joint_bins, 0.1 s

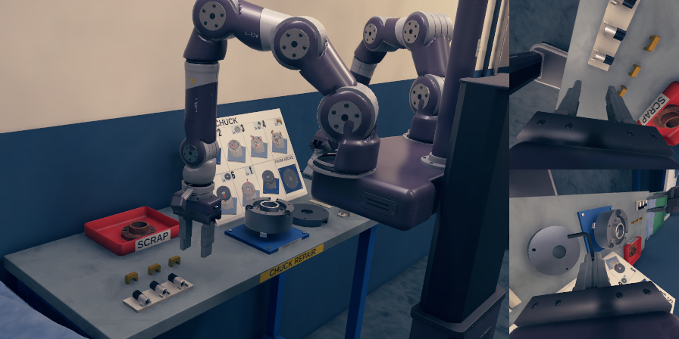R joints 22 26 58 76 53 55 -68, 389 -162 144, -2 71 -71, -1 71 71, 5. L joints 27 41 24 116 -11 -1 -95, 323 323 83, 0 0 -100, 98 20 0, 47. Torso joints 859. Base. Camera -486 1050 616, 64 -71 -30, -73 -68 7

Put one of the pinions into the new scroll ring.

128 128 128 128 128 128 128 0 135 129 137 116 119 130 121 126 128 128 128 128
